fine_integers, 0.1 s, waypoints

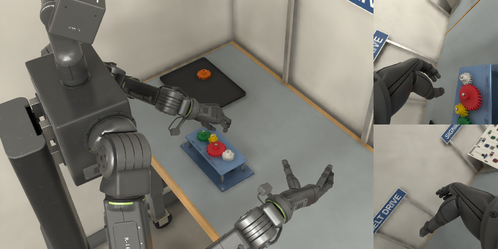R 441 -366 384, 63 78 2, 78 -63 -7, 81, tips 13 -10 103, 18 89 104, 3 89 105, -11 90 102, -24 88 86. L 435 36 167, 38 13 -91, -76 61 -23, 22, tips 12 -22 104, 20 -57 105, 5 -57 105, -8 -34 55, -18 -33 50. Base. Camera -86 -937 1275, 28 66 -70, 88 -46 -8
44140,-36601,38445,-16847,-7321,-16554,8060,1253,-1028,10331,1775,8899,10427,330,8948,10526,-1056,8990,10218,-2363,8785,8575,43548,3602,16665,-12360,24319,-830,2225,1234,-2200,10433,2026,-5674,10509,540,-5695,10502,-793,-3393,5467,-1809,-3270,4970,0,0,0

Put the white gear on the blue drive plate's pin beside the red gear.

44160,-36643,38422,-16852,-7329,-16561,8060,1253,-1026,10332,1776,8898,10428,330,8947,10526,-1056,8989,10218,-2363,8784,8576,43314,4330,17773,-11909,23443,-972,2220,1242,-2189,10435,2032,-5691,10531,537,-5618,10505,-799,-3382,5504,-1736,-3278,4844,69,-46,-3
